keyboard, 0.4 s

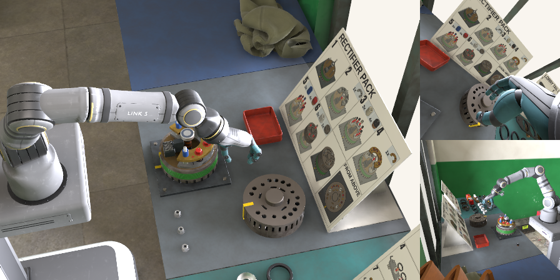R 44 1117 890, 1 100 0, 100 -1 3, 37, tips 13 16 104, 20 66 105, 5 65 105. Base. Camera 1279, -2 76 65, 100 2 0

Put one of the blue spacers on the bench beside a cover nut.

> a37 r3 w18 q16 x6 thumb 0 4 0 index 0 -2 0 middle 0 -3 0
